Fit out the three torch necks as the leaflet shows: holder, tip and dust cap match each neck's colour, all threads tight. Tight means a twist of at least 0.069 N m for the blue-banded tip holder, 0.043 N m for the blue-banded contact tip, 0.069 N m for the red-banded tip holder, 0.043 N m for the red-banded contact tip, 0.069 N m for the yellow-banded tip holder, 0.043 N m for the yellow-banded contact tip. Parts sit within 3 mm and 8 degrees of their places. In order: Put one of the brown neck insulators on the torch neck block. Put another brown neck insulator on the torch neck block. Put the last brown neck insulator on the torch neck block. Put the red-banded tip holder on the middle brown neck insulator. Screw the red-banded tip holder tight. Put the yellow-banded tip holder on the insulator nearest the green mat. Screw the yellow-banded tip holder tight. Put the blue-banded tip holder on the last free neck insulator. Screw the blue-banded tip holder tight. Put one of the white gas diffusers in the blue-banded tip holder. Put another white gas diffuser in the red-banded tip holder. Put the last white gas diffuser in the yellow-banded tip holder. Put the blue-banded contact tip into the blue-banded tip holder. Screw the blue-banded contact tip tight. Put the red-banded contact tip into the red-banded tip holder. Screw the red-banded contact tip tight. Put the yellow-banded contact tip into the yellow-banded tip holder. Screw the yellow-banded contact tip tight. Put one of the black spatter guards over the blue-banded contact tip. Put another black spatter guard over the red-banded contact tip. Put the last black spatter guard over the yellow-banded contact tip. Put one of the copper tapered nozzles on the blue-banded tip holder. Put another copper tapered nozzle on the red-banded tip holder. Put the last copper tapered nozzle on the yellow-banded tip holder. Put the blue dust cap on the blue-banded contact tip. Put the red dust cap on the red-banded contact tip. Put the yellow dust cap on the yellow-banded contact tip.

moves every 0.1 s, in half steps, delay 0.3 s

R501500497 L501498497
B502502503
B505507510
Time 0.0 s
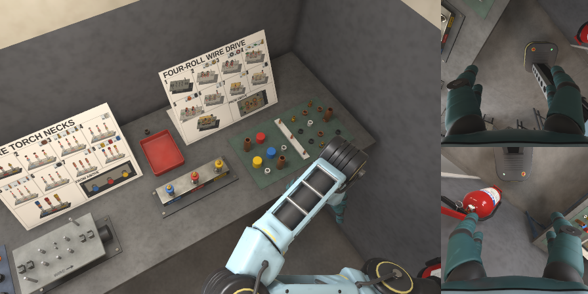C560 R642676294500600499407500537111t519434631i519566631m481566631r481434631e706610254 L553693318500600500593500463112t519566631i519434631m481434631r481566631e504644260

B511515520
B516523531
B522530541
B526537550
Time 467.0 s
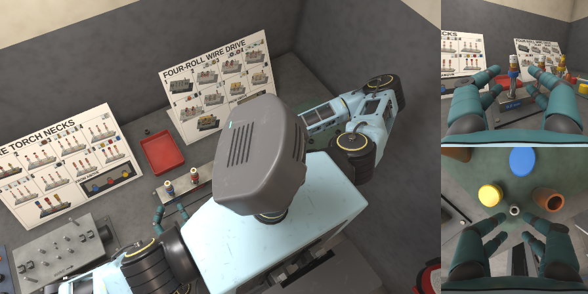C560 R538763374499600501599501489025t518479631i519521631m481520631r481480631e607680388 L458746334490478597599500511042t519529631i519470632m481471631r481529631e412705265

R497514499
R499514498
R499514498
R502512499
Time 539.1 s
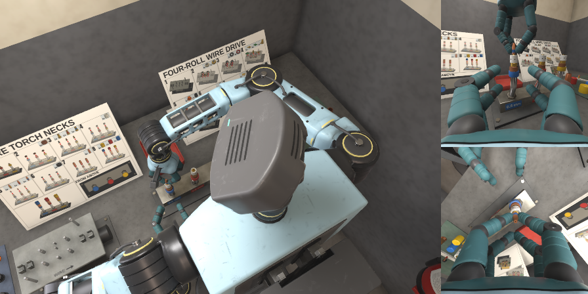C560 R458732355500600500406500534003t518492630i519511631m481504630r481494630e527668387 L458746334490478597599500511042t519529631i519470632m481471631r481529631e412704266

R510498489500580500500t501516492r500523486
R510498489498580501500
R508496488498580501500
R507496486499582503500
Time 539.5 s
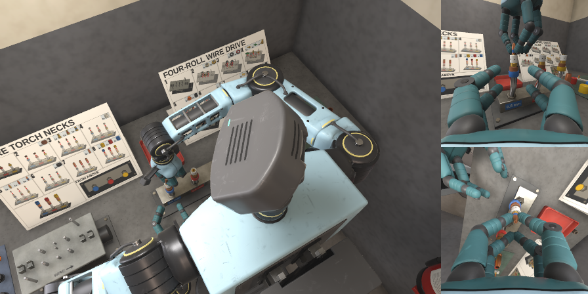C560 R459732354500600500427500568003t518492630i519511631m481504630r481494630e528669387 L458746334490478597599500511042t519529631i519470632m481471631r481529631e412705266

R504496485501582502500
R504496485501582502500
R502496484500580500500
R500496485498580501500
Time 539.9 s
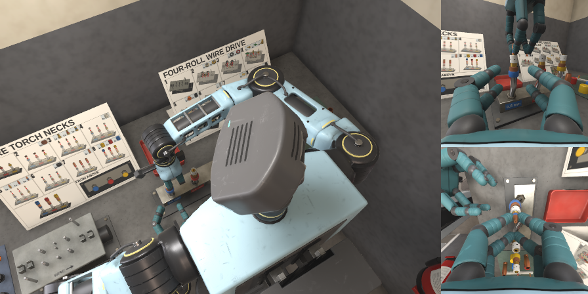C560 R460732352500600500464500593003t518492630i519511631m481504630r481494630e528670387 L458746334490478597599500511042t519529631i519470632m481471631r481529631e412705265

R500496485498580501500
R498498486501580502500
R496498486501580502500
R494498485501582502500
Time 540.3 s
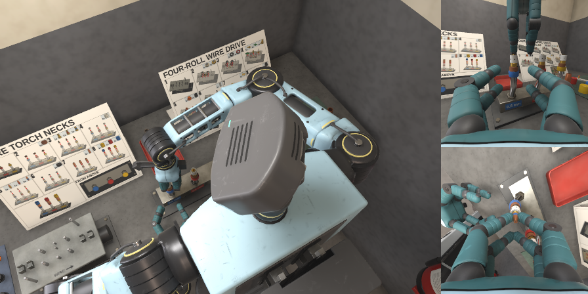C560 R460732350500600500508500600003t518492630i519511631m481504630r481494630e527671387 L458746334490478597599500511042t519529631i519470632m481471631r481529631e412705265

R493498488501582502500
R493498488501582502500
R492498491501580502500
R492498491501580502500
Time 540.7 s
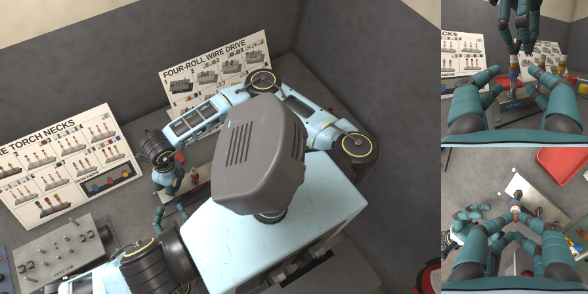C560 R460732348500600500551500586003t518492630i519512631m481504630r481494630e526672385 L458746334490478597599500511042t519529631i519470632m481471631r481529631e412705265

R490496491498580501500
R490496493498580501500
R489496494498580501500
R489498496501582502500
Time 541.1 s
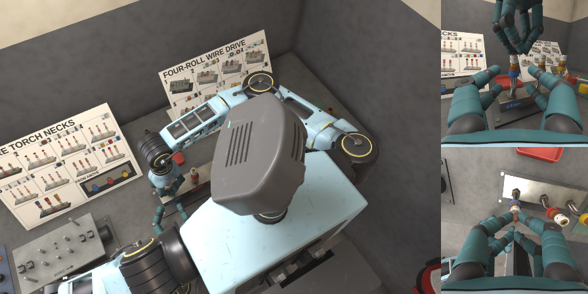C560 R458732347500600501583500555003t519492630i519512631m481504630r481494630e524672384 L458746334490478597599500511042t519529631i519470632m481471631r481529631e412705265

R488496499501582502500
R489496500501582502500e492510491
R490496502500580500500
R491496504500580500500
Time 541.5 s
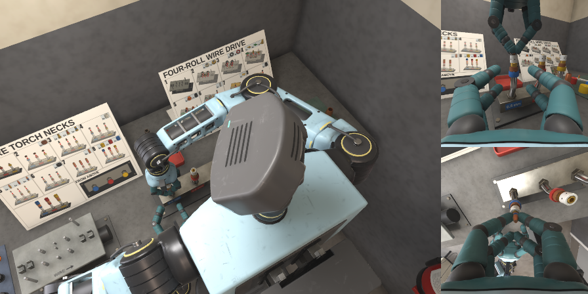C560 R456732346500600500599500513003t519492630i519511631m481504630r481494630e523673383 L458746334490478597599500511042t519529631i519470632m481471631r481529631e412705265

R489496505500580500500
R492496506503580501500
R492496508503580501500
R493496510503580501500
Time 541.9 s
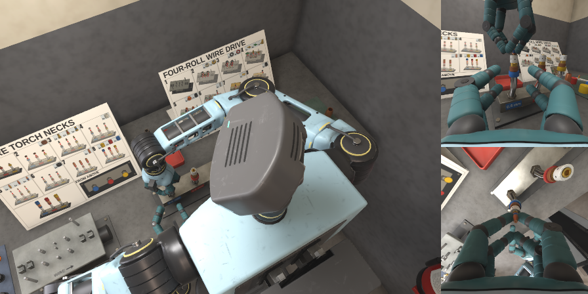C560 R454732347500600500595500468003t519492630i519511631m481504630r481494630e522675382 L458746334490478597599500511042t519529631i519470632m481471631r481529631e412705266

R494496511500582500500
R494496511500582500500
R497496512500582500500
R499496512501580502500
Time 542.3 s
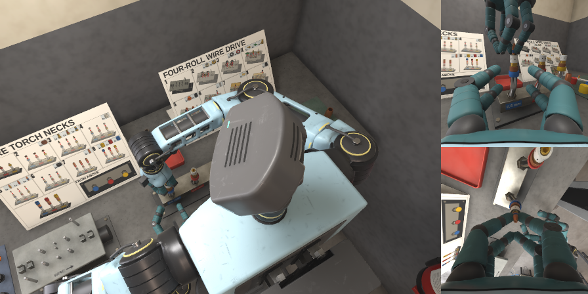C560 R452732348500600501572501430003t519492630i519511631m481504630r481494630e522675381 L458746334490478597599500511042t519529631i519470632m481471631r481529631e412705266

R500496511501580502500
R501496513500580500500i499473485
R503496512500580500500
R503496512500580500500
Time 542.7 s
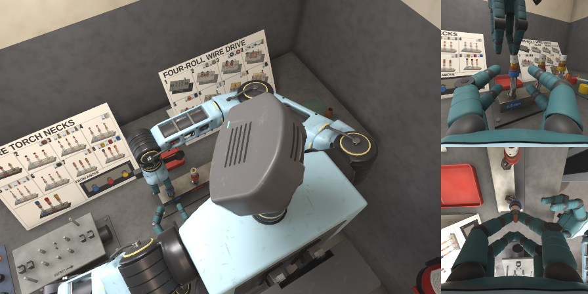C560 R451732350500600501528501404003t519492630i519511631m481504630r481494630e522676381 L458746334490478597599500511042t519529631i519470632m481471631r481529631e412705266

R505496511500580500500
R507496510500580500500
R510496509500582500500e505514502
R510496509500582500500
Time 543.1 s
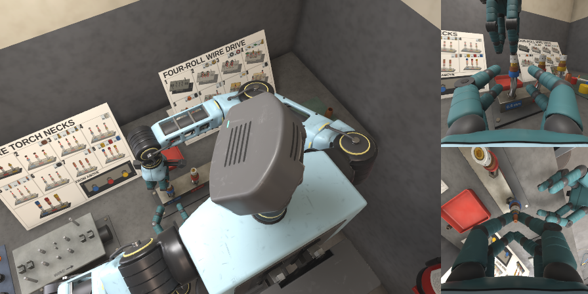C560 R451732352500600500484500401003t519492630i519511631m481504630r481494630e522677381 L458746334490478597599500511042t519529631i519470632m481471631r481529631e412705266

R511496506500568500500
R508496503500542500500
Rt500514494i499477488m500480488r500520489
Rt500515492i499475486m500478486r500522487
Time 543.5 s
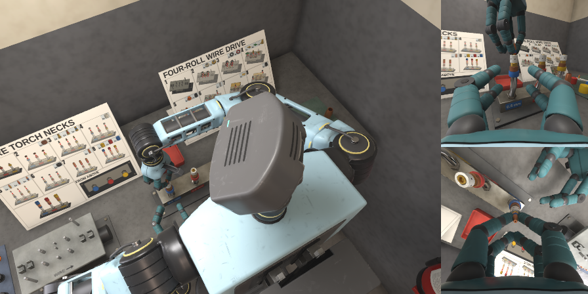C560 R452732354500600500447500415003t519492630i519511631m481504630r481494630e524679382 L458746334490478597599500511042t519529631i519470632m481471631r481529631e412705266

Rt500516492i499474485m500477485r500524486
Rt500515493i499476487m500479487r500521488
Rt500512494i499481490m500483490r500517490
Rt500504498i500493497m500494497r500506497
Rt500499500i500501500m500501500r500499500
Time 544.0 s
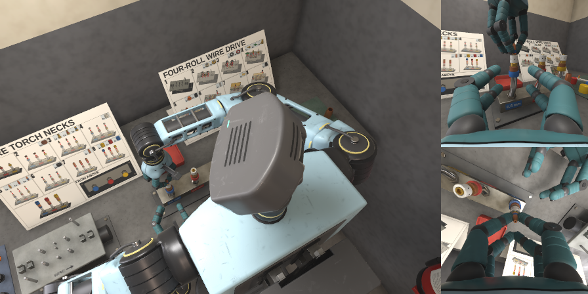C560 R452732354500600500441500420004t518491631i519512631m481505630r481493630e524679382 L458746334490478597599500511042t519529631i519470632m481471631r481529631e412705265

Rt500497500i500503500m500503500r500497500
Rt500495500i500505500m500505500r500495500
Rt500493500i500507500m500510500r500493500
Ri500504500r500493501
Rt500497500i500501500m500507501
hold
R504498498m500502500r500498500
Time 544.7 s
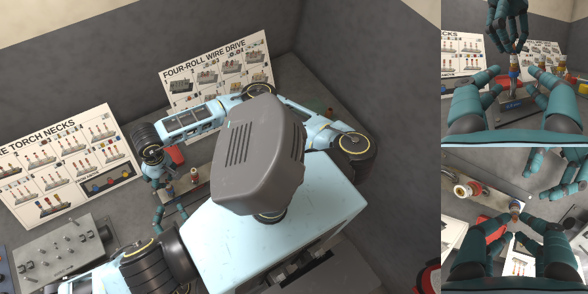C560 R453731354500600500441500420018t518484631i519518631m481513630r481486630e524679382 L458746334490478597599500511042t519529631i519470632m481471631r481529631e412705265

hold
Rm500501500
hold
hold
hold
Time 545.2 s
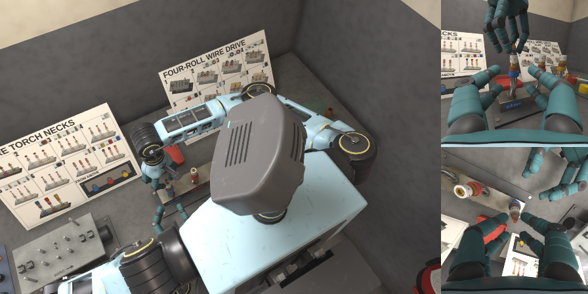C560 R453731354500600500441500420018t518483631i519517631m481517631r481483631e524679382 L458746334490478597599500511042t519529631i519470632m481471631r481529631e412705266

hold
R503500501
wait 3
R503498497500484500500
R502498495500462500500
R498498490500432500500
R497498488500410500500
R495498485500394500500
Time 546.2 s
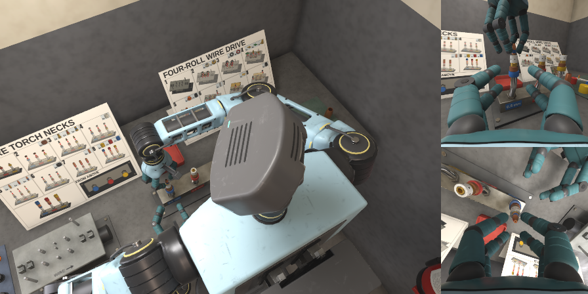C560 R452731354500600500446500416018t518483631i519517631m481517631r481483631e524679382 L458746334490478597599500511042t519529631i519470632m481471631r481529631e412705265

R497500484500388500500
R500500480500386500500
R505500481502386499500
R507500482502386499500
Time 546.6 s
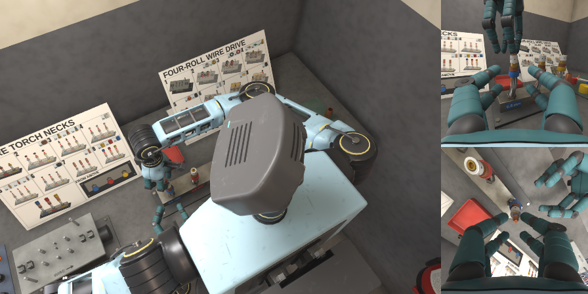C560 R451732351500600500505500400018t518483631i519517631m481517631r481483631e522677381 L458746334490478597599500511042t519529631i519470632m481471631r481529631e412705266

R511500484500386500500
R513498485500386500500
R516498486500386500500
R519498487500386500500
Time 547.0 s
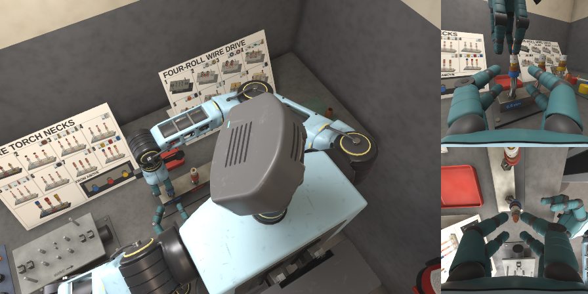C560 R452732349500600501557501418018t518483631i519517631m481517631r481483631e521675380 L458746334490478597599500511042t519529631i519470632m481471631r481529631e412705266

R521500488500386500500
R520500491500384500500
R520500496500384500500
R520498500500386500500
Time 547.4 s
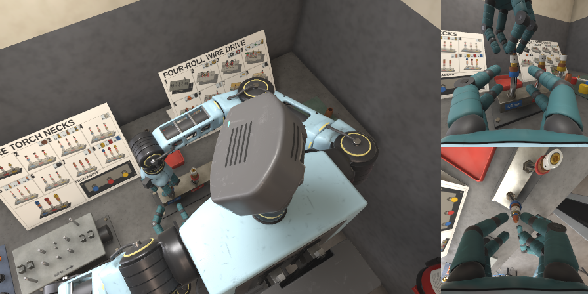C560 R454732347500600501595501468018t518483631i519517631m481517631r481483631e522674382 L458746334490478597599500511042t519529631i519470632m481471631r481529631e412705266

R521498504500386500500
R522498506500386500500
R521498508499386498500
R517498510499386498500
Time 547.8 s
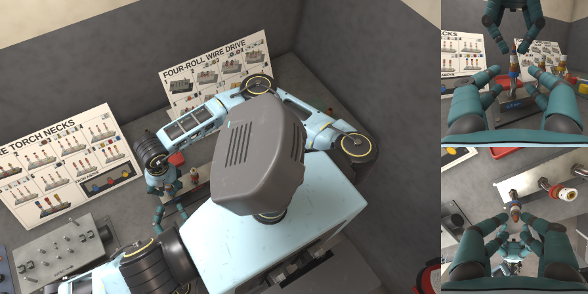C560 R457732347499600501595501531018t518483631i519517631m481517631r481483631e524673384 L458746334490478597599500511042t519529631i519470632m481471631r481529631e412705265

R514500511500384500500
R513500514500384500500
R511500515500386500500
R509498516500386500500
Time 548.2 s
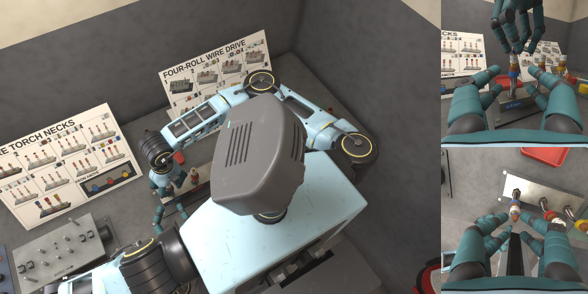C560 R459732348499600500558500582018t518483631i519517631m481517631r481483631e526671386 L458746334490478597599500511042t519529631i519470632m481471631r481529631e412705265

R505498517500386500500
R504498518500384500500
R499498518500384500500
R496500517500384500500
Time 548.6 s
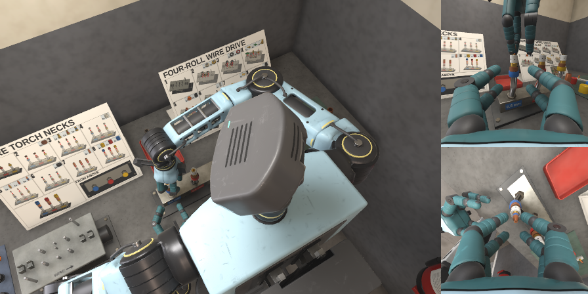C560 R460732350500600500497500600018t518483631i519517631m481517631r481483631e528670387 L458746334490478597599500511042t519529631i519470632m481471631r481529631e412705265

R494500516500386500500
R492500512500386500500
R491498510502386499500
R488498507502386499500
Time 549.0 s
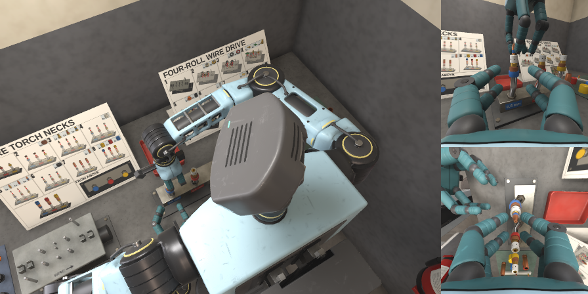C560 R460732353500600499438500578018t518483631i519517631m481517631r481483631e528669387 L458746334490478597599500511042t519529631i519470632m481471631r481529631e412705265

R485498506500388500500
R486498504500402500500
R490500502500422500500
R496500500501452502500
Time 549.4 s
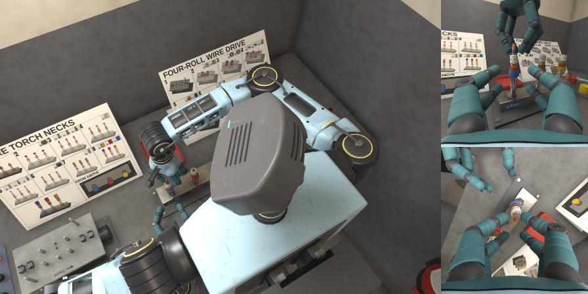C560 R458732355501600500404501526018t518483631i519517631m481517631r481483631e527668386 L458746334490478597599500511042t519529631i519470632m481471631r481529631e412705265

hold
hold
R503498501500498500500
hold
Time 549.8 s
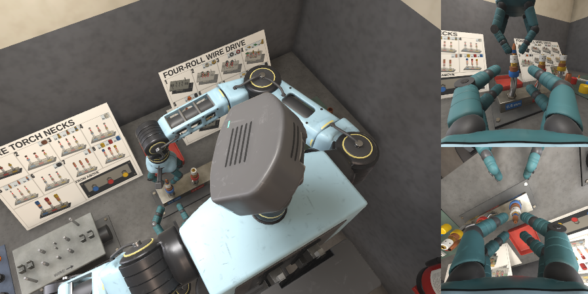C560 R456732355500600500400500492018t518483631i519517631m481517631r481483631e526668386 L458746334490478597599500511042t519529631i519470632m481471631r481529631e412705265

R502498499
hold
hold
hold
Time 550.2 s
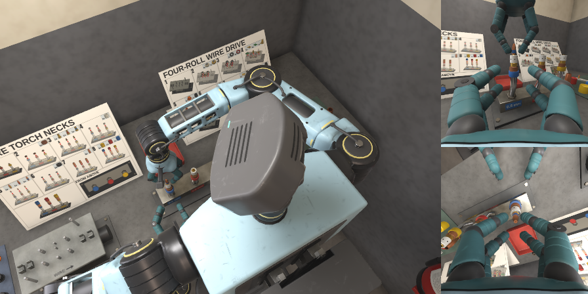C560 R456732355500600500400500491018t518483631i519517631m481517631r481483631e526668386 L458746334490478597599500511042t519529631i519470632m481471631r481529631e412705265

hold
R503500503
hold
Rt500504500i500495500m500495500r500505500
R504498498
R504498498t500504500m500495500
Rt500504500i500495500m500495500r500505500
Rt500504500i500500499m500495500r500505500
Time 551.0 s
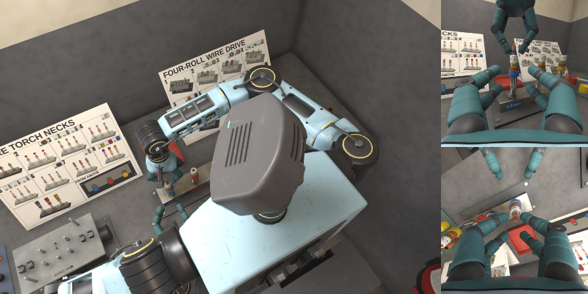C560 R456732356500600500400500491014t518485631i519515631m481515631r481485631e526668386 L458746334490478597599500511042t519529631i519470632m481471631r481529631e412705265

Rt500504500i500501500m500495500
Rt500504500i500501500m500495500r500505500
Rt500499500m500495500r500505500
Rt500503499i500493498m500495498r500505498
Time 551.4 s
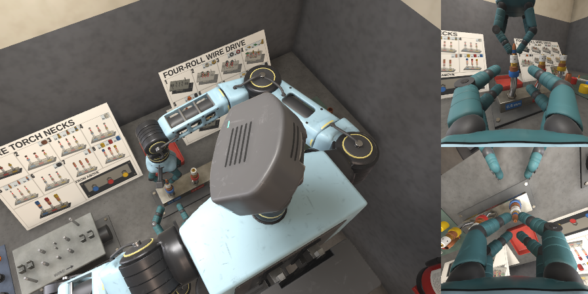C560 R456732356500600500400500491008t518489631i519514631m481509631r481490631e526668386 L458746334490478597599500511042t519529631i519470632m481471631r481529631e412705265

Rt500511494i500481491m500483490r500516491
Rt500513494i500479490m500482489r500518489
hold
Rt500513494i500481491m500482490r500518490
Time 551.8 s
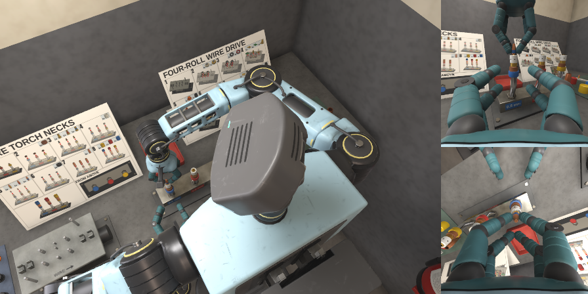C560 R456732356500600500400500491006t518491631i519513631m481506631r481493631e526668386 L458746334490478597599500511042t519529631i519470632m481471631r481529631e412705265

hold
Rt500509496i500485494m500486493r500514493
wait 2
R504498498500508500500
R505498498500524500500
R509498496500540500500
R511498495501548502500
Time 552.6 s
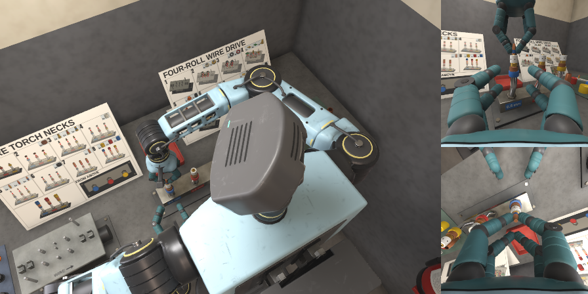C560 R456732356500600500400500492004t518492630i519512631m481505630r481494630e526668386 L458746334490478597599500511042t519529631i519470632m481471631r481529631e412705265

R511498495501552502500
R511498495500552500500i500484492m500485492
R509498496500552500500t501512494i500480490m500482490r500518490
R511498495498552501500t501514493i500477488m500479487r500521488
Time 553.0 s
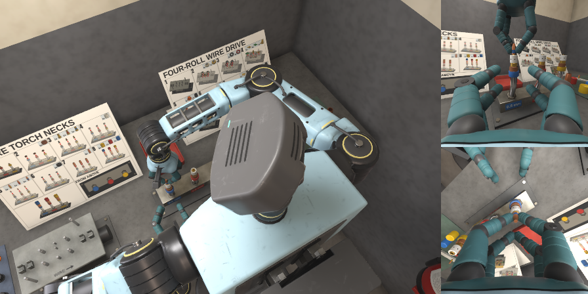C560 R457732356500600500401500515004t518492630i519512631m481505630r481494630e527668386 L458746334490478597599500511042t519529631i519470632m481471631r481529631e412705265

R510498493498552501500t501517491i500475486m500476485r500524485
R510498493500552500500t500519490i500472484m500473483r500526483
R508498492500552500500t500520489i500469481m500471480r500529480e503510501
R508496492500552500500t500521488i500468480m500470479r500530479
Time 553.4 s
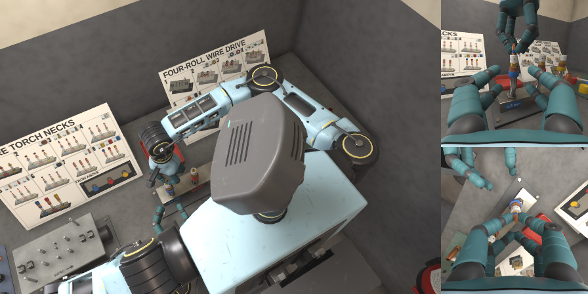C560 R458732355500600500410500543003t518492630i519512631m481505630r481494630e527668387 L458746334490478597599500511042t519529631i519470632m481471631r481529631e412705265

R508496492500552500500
R508498492500552500500m500471479
R507498490501552502500
R507498490499552503500
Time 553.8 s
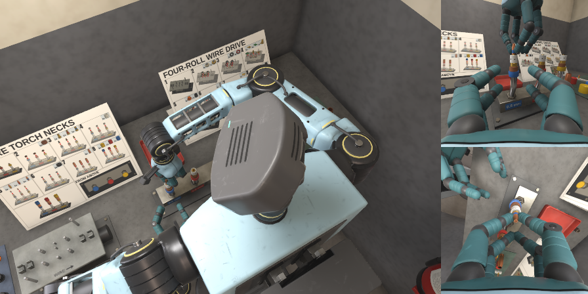C560 R460732354500600500426500567002t518493630i519511631m481504630r481495630e528669387 L458746334490478597599500511042t519529631i519470632m481471631r481529631e412705265

R505498491499552503500
R503498492498552501500
R503496492500552500500
R502496490500552500500
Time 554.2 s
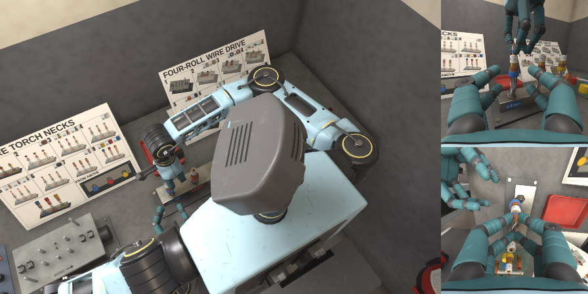C560 R460732353500600500452500588002t518493630i519511631m481504630r481495630e528670388 L458746334490478597599500511042t519529631i519470632m481471631r481529631e412705265

R500498491500552500500
R500498491501552502500
R500498491501552502500
R499498492501552502500
